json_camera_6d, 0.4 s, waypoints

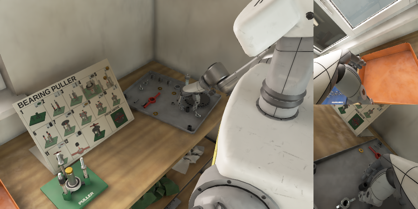R 147 17 1295, 0 78 63, -96 -18 22, 30, tips 15 28 134, 25 74 136, 6 73 135, -11 44 71. L -447 241 513, 0 78 63, 95 20 -25, 104, tips 9 10 133, 25 -112 135, 6 -113 135, -11 -113 131. Base. Camera 854, 0 -78 -63
{"right": {"position": [0.147, 0.017, 1.295], "rotation": [-0.284, 0.602, -0.747, -0.959, -0.179, 0.220], "gripper": 0.030, "thumb": [0.015, 0.028, 0.134], "index": [0.025, 0.074, 0.136], "middle": [0.006, 0.073, 0.135], "ring": [-0.011, 0.044, 0.071]}, "left": {"position": [-0.447, 0.241, 0.513], "rotation": [0.320, -0.593, 0.739, 0.947, 0.201, -0.249], "gripper": 0.104, "thumb": [0.009, 0.010, 0.133], "index": [0.025, -0.112, 0.135], "middle": [0.006, -0.113, 0.135], "ring": [-0.011, -0.113, 0.131]}, "base": [0.000, 0.000, 0.000]}

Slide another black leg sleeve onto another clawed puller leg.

{"right": {"position": [0.146, 0.018, 1.294], "rotation": [-0.284, 0.602, -0.747, -0.959, -0.179, 0.220], "gripper": 0.030, "thumb": [0.015, 0.028, 0.134], "index": [0.025, 0.074, 0.136], "middle": [0.006, 0.073, 0.135], "ring": [-0.011, 0.044, 0.071]}, "left": {"position": [-0.447, 0.241, 0.513], "rotation": [0.320, -0.594, 0.739, 0.947, 0.200, -0.249], "gripper": 0.104, "thumb": [0.009, 0.010, 0.133], "index": [0.025, -0.112, 0.135], "middle": [0.006, -0.113, 0.135], "ring": [-0.011, -0.113, 0.131]}, "base": [0.000, 0.000, 0.000]}
